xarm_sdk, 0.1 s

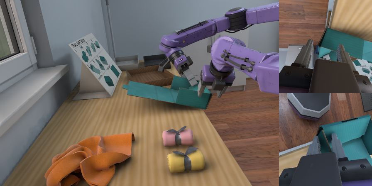R 515 -82 829, -54 31 -78, -22 85 49, 30. L 433 82 855, 29 -52 -80, 94 31 14, 58. Base. Camera 364 884 1172, 36 -86 -35, -93 -35 -11
right.set_servo_cartesian([515.1, -82.0, 828.8, 148.0, -23.1, -151.7])
right.set_gripper_position(271)
left.set_servo_cartesian([432.8, 82.4, 855.4, 170.3, 35.3, 102.5])
left.set_gripper_position(527)
base.move(0.0, 0.0, 0.0)

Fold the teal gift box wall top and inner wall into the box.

right.set_servo_cartesian([515.2, -82.2, 826.8, 148.2, -23.1, -151.8])
right.set_gripper_position(268)
left.set_servo_cartesian([429.9, 71.7, 863.5, 163.2, 39.4, 97.7])
